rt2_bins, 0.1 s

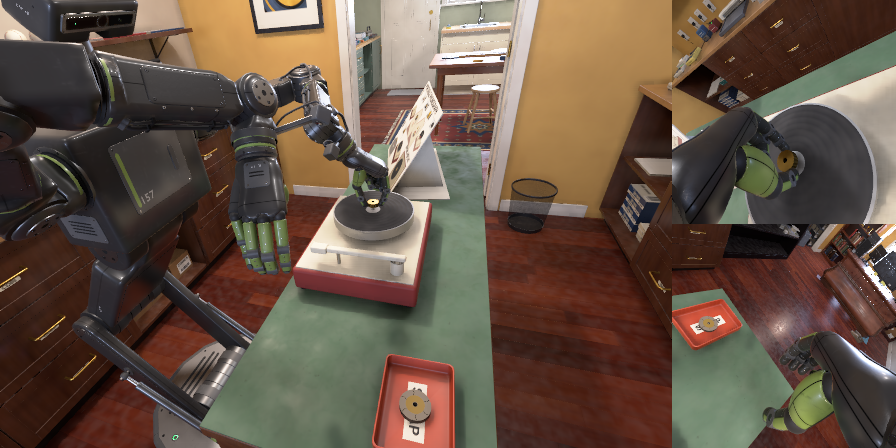R 456 -138 1073, 0 0 -100, 43 -90 0, 59, tips 15 9 124, 21 84 125, 4 84 125, -13 84 122, -27 83 111. L 508 211 965, 0 0 -100, -94 -34 0, 12, tips 14 -28 124, 16 -67 126, 6 -45 63, -10 -42 56, -22 -41 51. Base. Camera 691 -486 1377, -32 77 -55, 94 32 -9

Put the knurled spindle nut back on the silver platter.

0 128 128 128 128 128 128 97 128 128 128 128 128 128 128 128 128 128 128 128 128 128 128 128 128 128 128 128 128 255 128 128 128 128 128 128 128 128 128 128 128 128 128 128 128 128 128 128
